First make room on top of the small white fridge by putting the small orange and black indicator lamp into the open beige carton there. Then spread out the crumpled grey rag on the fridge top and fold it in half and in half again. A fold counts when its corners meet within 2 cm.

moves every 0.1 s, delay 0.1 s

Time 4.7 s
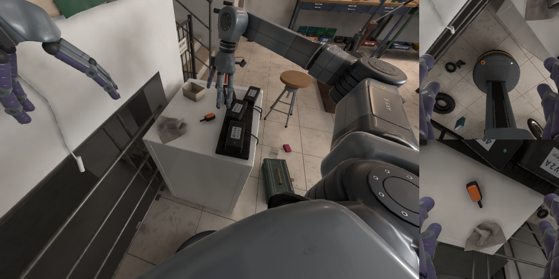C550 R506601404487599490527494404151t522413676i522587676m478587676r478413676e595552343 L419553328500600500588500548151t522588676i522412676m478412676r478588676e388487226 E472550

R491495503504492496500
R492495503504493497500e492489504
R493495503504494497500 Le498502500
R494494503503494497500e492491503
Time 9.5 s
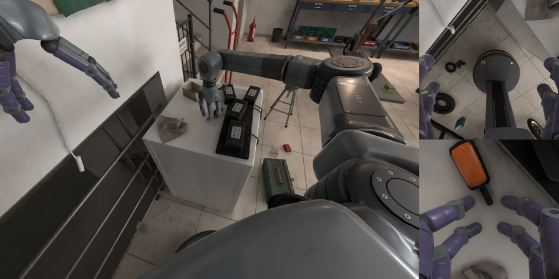C550 R498637410500600500549500413036t522471676i522526676m478520676r478480676e583554349 L419553328500600500588500548151t522588676i522412676m478412676r478588676e388487226 E472550

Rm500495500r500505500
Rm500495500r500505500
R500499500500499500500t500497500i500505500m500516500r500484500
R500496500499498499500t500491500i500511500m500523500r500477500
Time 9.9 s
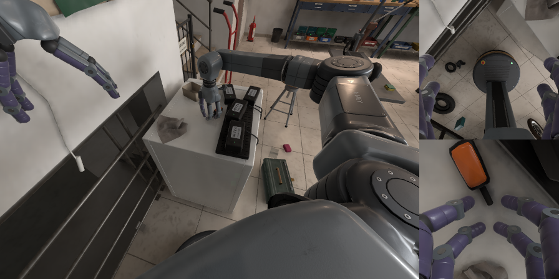C550 R498637410500600500549500413036t522471676i522526676m478514676r478486676e583554349 L419553328500600500588500548151t522588676i522412676m478412676r478588676e388487226 E472550

R501494500499498499500m500521500r500479500
R501494501499498499500
R501495501499498499500
R501495501499497499500
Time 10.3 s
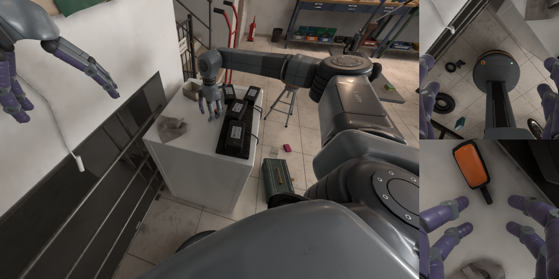C550 R498635410501600499551498414055t522463676i522537676m478536676r478464676e582554349 L419553328500600500588500548151t522588676i522412676m478412676r478588676e388487226 E472550

R501495501499497499500
R501494501499497499500
R502494501499497499500
R502496503499497499500
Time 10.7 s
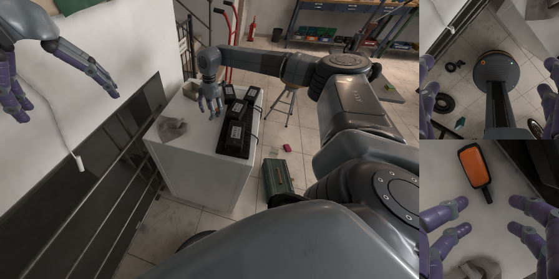C550 R499632410503600497555496417056t522462676i522537676m478538676r478462676e581553350 L419553328500600500588500548151t522588676i522412676m478412676r478588676e388487226 E472550

R503499504498496499500
R503500505498496499500
R503500505499496499500
R503500504499496499500
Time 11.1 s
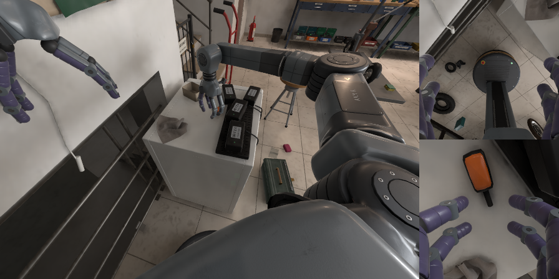C550 R500631412504600495560493420056t522462676i522537676m478538676r478462676e580553350 L419553328500600500588500548151t522588676i522412676m478412676r478588676e388487226 E472550

R503500504499497499500
R503500505499497499500
R503500505499497499500
R503500505499497499500
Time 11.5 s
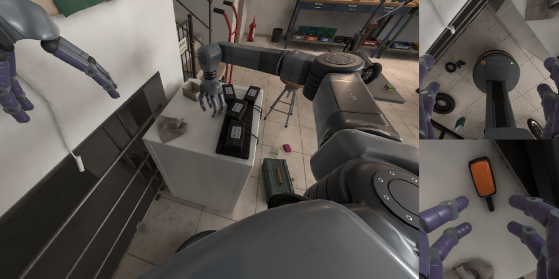C550 R501631414506600494564491424056t522462676i522537676m478538676r478462676e578553351 L419553328500600500588500548151t522588676i522412676m478412676r478588676e388487226 E472550

R502500504499497499500
R503499504499497499500
R503499504499497499500
R503500505499497500500
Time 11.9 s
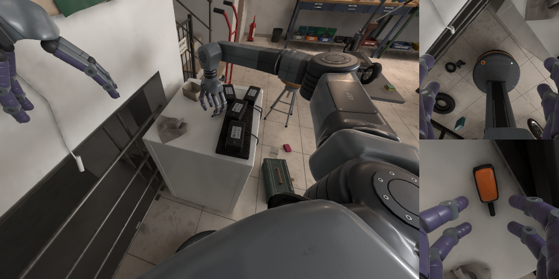C550 R503631416508599492567489427056t522462676i522537676m478538676r478462676e576553352 L419553328500600500588500548151t522588676i522412676m478412676r478588676e388487226 E472550

R503501504499497499500
R503501503499496499500
R502502503499496499500
R502504501
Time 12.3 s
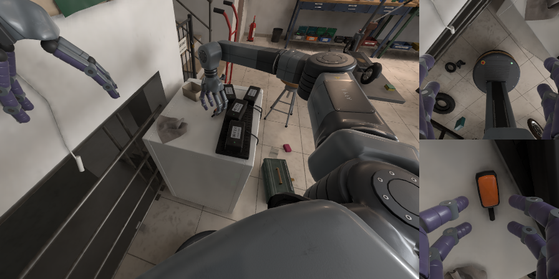C550 R504632418510599491571487431056t522462676i522537676m478538676r478462676e574553352 L419553328500600500588500548151t522588676i522412676m478412676r478588676e388487226 E472550

R501505500
R501505500
R501505500
R501505500
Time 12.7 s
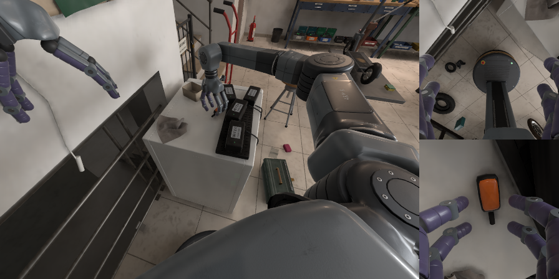C550 R505634418510599490572486432056t522462676i522537676m478538676r478462676e574554352 L419553328500600500588500548151t522588676i522412676m478412676r478588676e388487226 E472550

R501505499
R500505499
R500505499
R501505499
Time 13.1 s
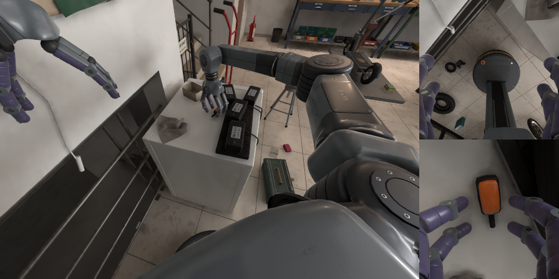C550 R505636418510599490572486432056t522462676i522537676m478538676r478462676e574555352 L419553328500600500588500548151t522588676i522412676m478412676r478588676e388487226 E472550

hold
R500501500
hold
hold
Rt500503500i500497500m500497500r500503500
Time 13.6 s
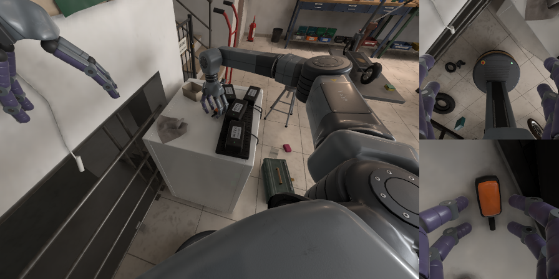C550 R505638418510599490572486432056t522462676i522537676m478538676r478462676e574555352 L419553328500600500588500548151t522588676i522412676m478412676r478588676e388487226 E472550

Rt500505500i500494500m500495500r500505500
Rt500505500m500495500r500505500
Rt500505500i500494500m500495500r500505500
Rt500505500i500494500m500495500r500505500
Rt500505500i500494500m500495500r500505500
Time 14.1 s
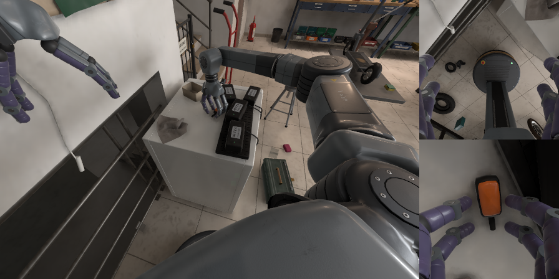C550 R505638418510599490572486432044t522468676i522531676m478532676r478468676e574555352 L419553328500600500588500548151t522588676i522412676m478412676r478588676e388487226 E472550

Rt500505500i500494500m500495500r500505500
Rt500505500i500494500m500495500r500505500
Rt500505500i500494500m500495500r500505500
Rt500500499i500498500m500495500r500505500
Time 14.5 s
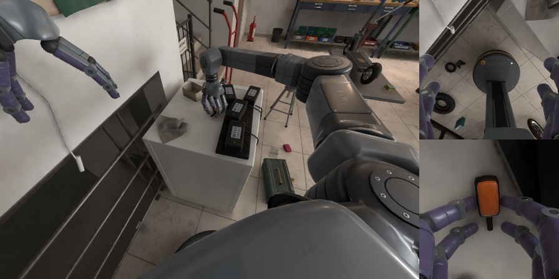C550 R505638418510599490572486432031t522474676i522524676m478527676r478474676e574555352 L419553328500600500588500548151t522588676i522412676m478412676r478588676e388487226 E472550

Rt500499500i500499499m500499500r500505500
Rt500504499i500494498m500496499r500503499
Rt500510498i500487496m500489497r500510497
Rt500514496i500481494m500482494r500516494
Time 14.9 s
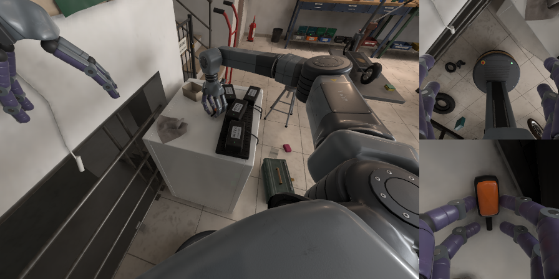C550 R505638418510599490572486432030t522474676i522523676m478525677r478476677e574555352 L419553328500600500588500548151t522588676i522412676m478412676r478588676e388487226 E472550

Rt500514495i500479492m500480493r500518493
R500499500m500482493r500518493
R500493500t500514495
R500484501501502501500i500481493e504491499
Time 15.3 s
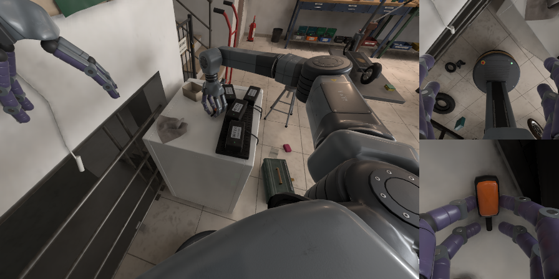C550 R505638418510599490572486432027t522476676i522522676m478523676r478477676e574555352 L419553328500600500588500548151t522588676i522412676m478412676r478588676e388487226 E472550

R499475501502503501500
R498470500502503501500
R496470501502506502500
R494474503502510503500
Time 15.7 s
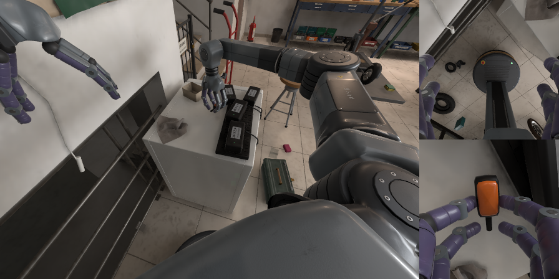C550 R504628418509599493570489429027t522476676i522522676m478523676r478477676e576552352 L419553328500600500588500548151t522588676i522412676m478412676r478588676e388487226 E472550

R493478506503513503500
R493480508504514503500
R491481509504514504500
R489483510504514504500
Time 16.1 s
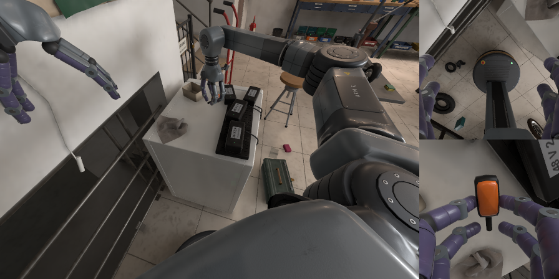C550 R501618421503600496556495417027t522476676i522522676m478523676r478477676e577549351 L419553328500600500588500548151t522588676i522412676m478412676r478588676e388487226 E472550

R488486511504514503500
R489490512503515503500
R491494513503515504500
R492497513502514505500
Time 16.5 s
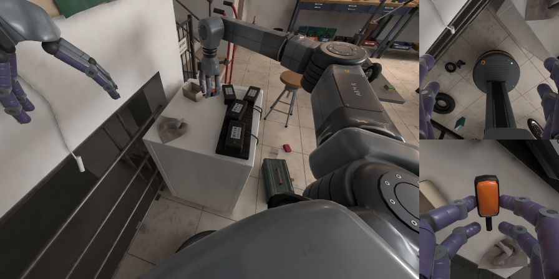C550 R496611426497600502536503407027t522476676i522522676m478523676r478477676e575548352 L419553328500600500588500548151t522588676i522412676m478412676r478588676e388487226 E472550

R493498513501514505500
R493498513501514505500
R492498513501514506500
R491499513501514506500
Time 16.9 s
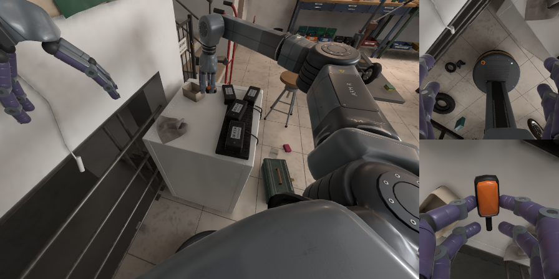C550 R492610432490599505514506401027t522476676i522522676m478523676r478477676e572548353 L419553328500600500588500548151t522588676i522412676m478412676r478588676e388487226 E472550

R491499514502515505500
R492499515502515505500
R492499515501514505500
R492499515501514505500
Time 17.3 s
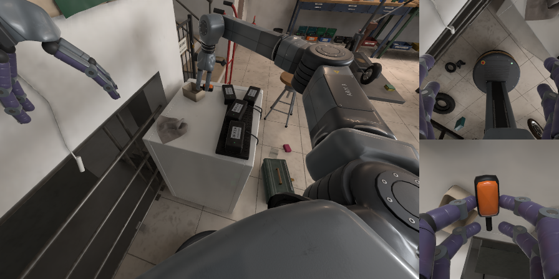C550 R488610439484598510490508401027t522476676i522522676m478523676r478477676e569549353 L419553328500600500588500548151t522588676i522412676m478412676r478588676e388487226 E472550

R491499516501514505500
R491499516501514506500
R490499517501515506500
R489499519502515505500
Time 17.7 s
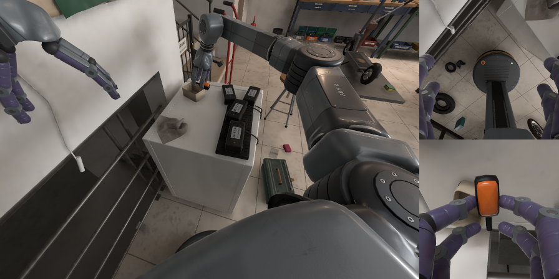C550 R484610446479597514468507405027t522476676i522522676m478523676r478477676e565550355 L419553328500600500588500548151t522588676i522412676m478412676r478588676e388487226 E472550

R487500520502514505500
R486501520501513505500
R484506520500512505500
R483513521501511505500
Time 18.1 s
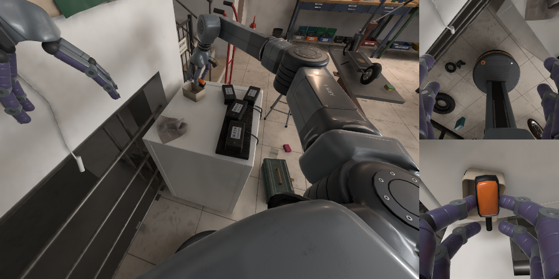C550 R478610455475595520448504415027t522476676i522522676m478523676r478477676e557551356 L419553328500600500588500548151t522588676i522412676m478412676r478588676e388487226 E472550

R484515518501508504500
R487512514501506503500
R492506508501503502500
R497502502
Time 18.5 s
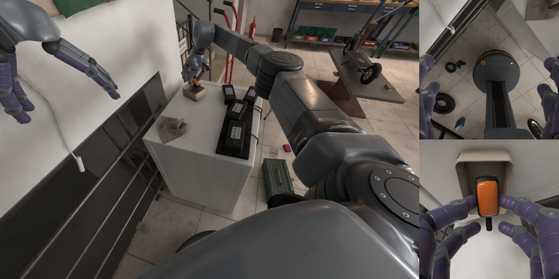C550 R471615463472593524437500423027t522476676i522522676m478523676r478477676e544555356 L419553328500600500588500548151t522588676i522412676m478412676r478588676e388487226 E472550

hold
hold
hold
R500501501
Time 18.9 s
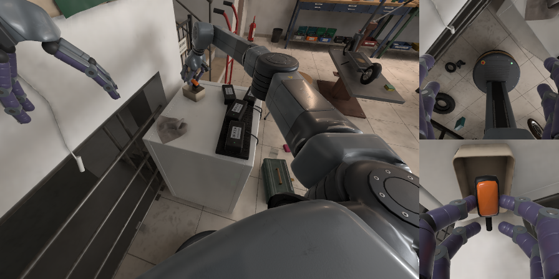C550 R471616464471593524436500423027t522476676i522522676m478523676r478477676e542555356 L419553328500600500588500548151t522588676i522412676m478412676r478588676e388487226 E472550

R500503501500501500500m500483494r500519493
R500505500
R501506501
R502505501
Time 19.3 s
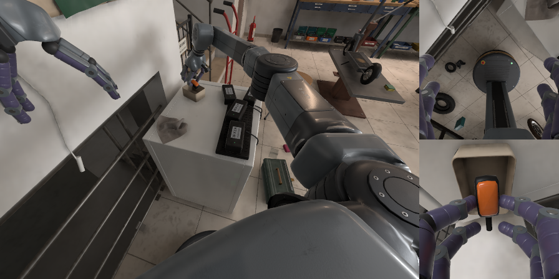C550 R471617464472593524436500424027t522476676i522522676m478523676r478477676e542556356 L419553328500600500588500548151t522588676i522412676m478412676r478588676e388487226 E472550

R501505500
R500505500
R500505501
R500505501
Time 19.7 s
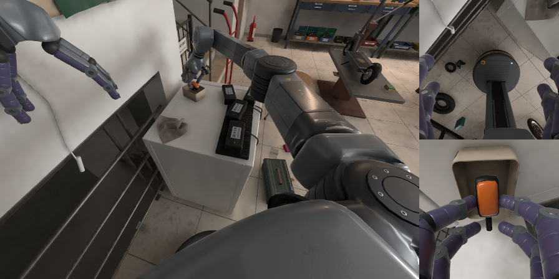C550 R471620465472593524436500424027t522476676i522522676m478523676r478477676e541557356 L419553328500600500588500548151t522588676i522412676m478412676r478588676e388487226 E472550

R500505501
R501505501
R501505500
R500505500
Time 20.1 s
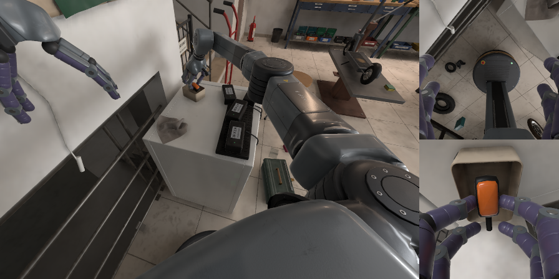C550 R471622465472593524435500424027t522476676i522522676m478523676r478477676e540558356 L419553328500600500588500548151t522588676i522412676m478412676r478588676e388487226 E472550

R500505500
R500504500
R500502500
hold
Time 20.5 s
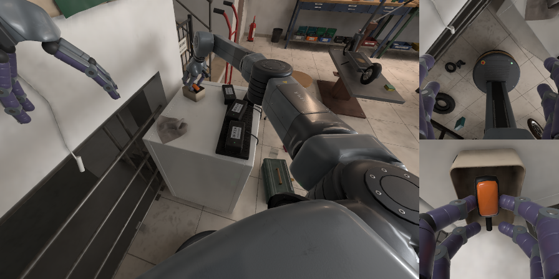C550 R471625466472593524435500424027t522476676i522522676m478523676r478477676e540559356 L419553328500600500588500548151t522588676i522412676m478412676r478588676e388487226 E472550

Ri500482494r500519492
hold
Rt500510497i500487496m500488496r500514495
Rt500503499i500496499m500496499r500504499
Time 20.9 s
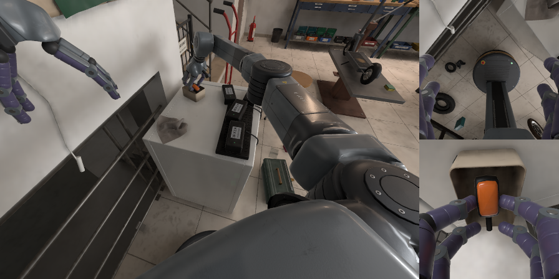C550 R471625466472593524435500424027t522476676i522522676m478523676r478478676e540559356 L419553328500600500588500548151t522588676i522412676m478412676r478588676e388487226 E472550

Rt500499500i500501500m500501500r500499500
Rt500498500i500502500m500502500r500498500
Rt500497500i500503500m500503500r500497500
Rt500496500i500504500m500504500r500495500
Ri500505499
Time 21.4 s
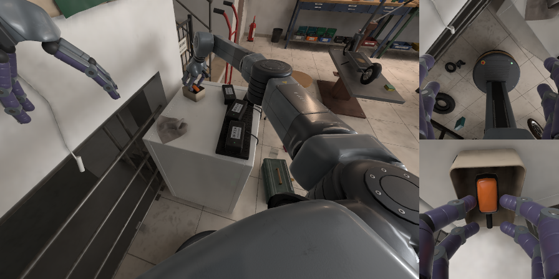C550 R471625466472593524435500424033t522473676i522525677m478527676r478474676e540559356 L419553328500600500588500548151t522588676i522412676m478412676r478588676e388487226 E472550

hold
hold
Ri500501500
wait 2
R502492498t500501500m500499500r500501500
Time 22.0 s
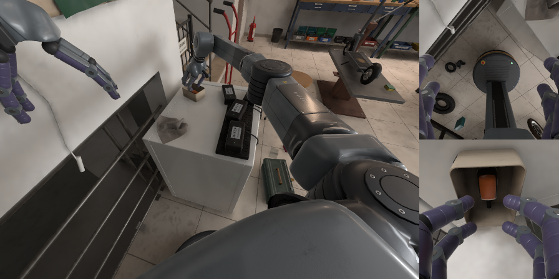C550 R471625466472593524435500424040t522470676i522529676m478529676r478471676e540559356 L419553328500600500588500548151t522588676i522412676m478412676r478588676e388487226 E472550

R503482497500501500500t500505499i500494499m500493499r500506499
R505475495499502500500t500502500i500498500m500498500r500502500
R505474492498502500500t500505498i500494498m500493498r500507498
R504479489497503499500t500499500i500501500m500502500r500498500
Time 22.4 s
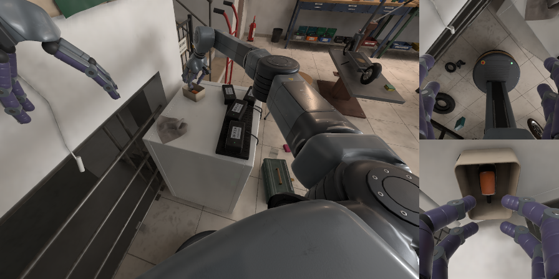C550 R472618464472593524434500425034t522473676i522526675m478526676r478474676e544556356 L419553328500600500588500548151t522588676i522412676m478412676r478588676e388487226 E472550

R501487485497505498500i500502501
R496491480496506497500e512488500 Le500501500
R491492474495506497500
R485492469496506497500
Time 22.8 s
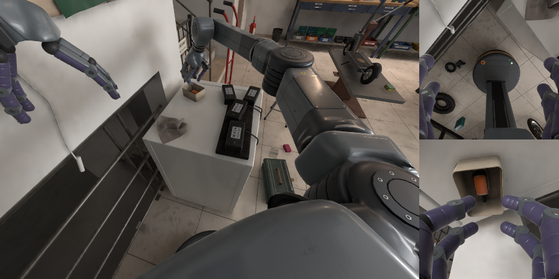C550 R473611457476594522429499429035t522473676i522527676m478527676r478473675e550551356 L419553328500600500588500548151t522588676i522412676m478412676r478588676e388487226 E472550

R481494465496506497500
R480496463495507497500
R479497462495507496500
R479498461495506496500
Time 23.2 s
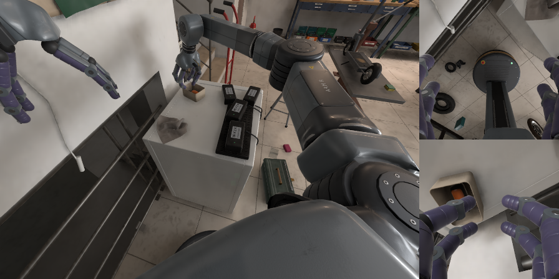C550 R466609442482597519422498437036t522473676i522528676m478527676r478472675e553547356 L419553328500600500588500548151t522588676i522412676m478412676r478588676e388487226 E472550

R481498463495506497500
R483499466496506497500
R483501466496506497500
R483504465495506498500
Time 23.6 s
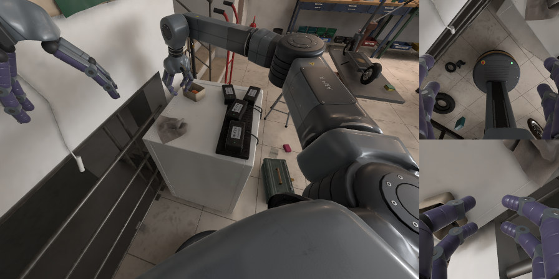C550 R457608426489598515416499446036t522473676i522528676m478527676r478472675e552544356 L419553328500600500588500548151t522588676i522412676m478412676r478588676e388487226 E472550

R483506464495505498500
R483508464496505498500
R483511465496505498500
R483512467495505498500
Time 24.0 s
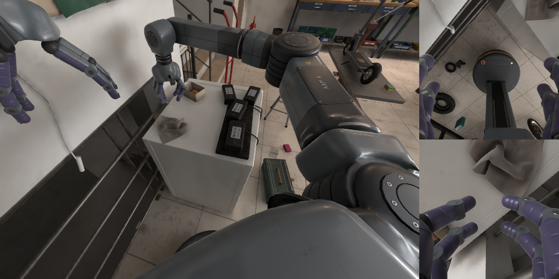C550 R450611409494599510411499453036t522473676i522528676m478527676r478472675e549544356 L419553328500600500588500548151t522588676i522412676m478412676r478588676e388487226 E472550

R483513470495505497500e484500500
R485514474496506497500
R487516478497506498500
R491519483497504499500
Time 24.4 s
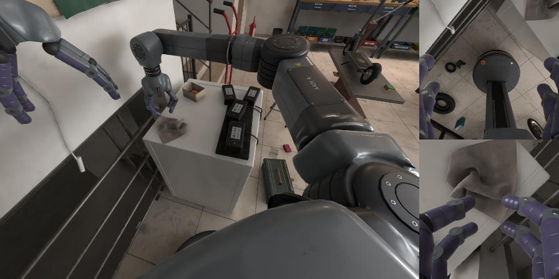C550 R443617396498600504408500462036t522473676i522528676m478527676r478472675e543546356 L419554328500600500588500548151t522588676i522412676m478412676r478588676e388487226 E472550

R493520488498503500500
R495520493499502500500
R497517496
R498510498
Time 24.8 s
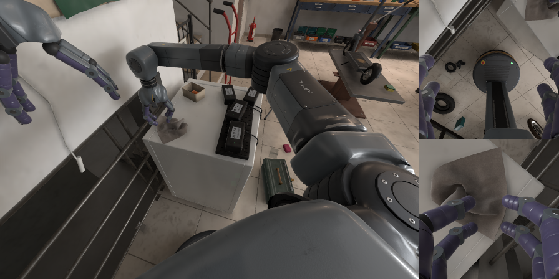C550 R439626390500600501406500466036t522473676i522528676m478527676r478472675e540549356 L419554328500600500588500548151t522588676i522412676m478412676r478588676e388487226 E472550

hold
hold
R501499500
hold
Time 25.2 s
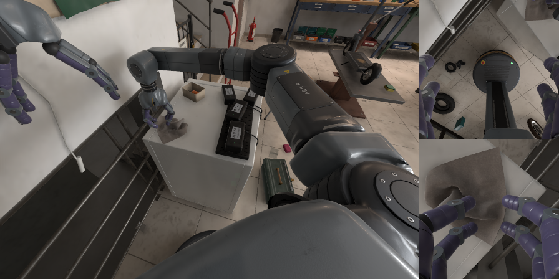C550 R439629389500600501406500466036t522473676i522528676m478527676r478472675e539550356 L419554328500600500588500548151t522588676i522412676m478412676r478588676e388487226 E472550

hold
R500501500
R500502501
R500504501
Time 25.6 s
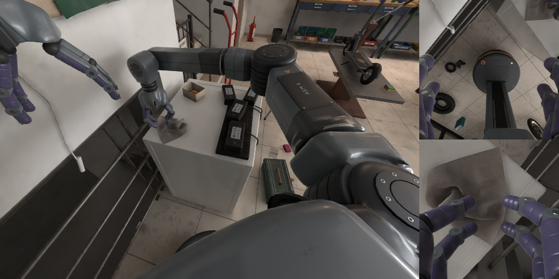C550 R439629389500600501406500466036t522473676i522528676m478527676r478472675e540550356 L419554328500600500588500548151t522588676i522412676m478412676r478588676e388487226 E472550

R500505500
R500506500
R500505500
R500505500
